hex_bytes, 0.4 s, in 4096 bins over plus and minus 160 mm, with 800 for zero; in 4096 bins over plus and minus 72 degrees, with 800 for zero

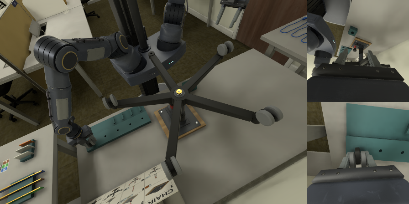R -488 694 271, 0 100 0, 83 0 56, 43. L 289 401 726, -41 82 -40, 71 1 -70, 62. Base. Camera 1426, -15 80 58, 98 18 0

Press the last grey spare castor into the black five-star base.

7D482E5AC800800800B238008008008008008006FF800800800
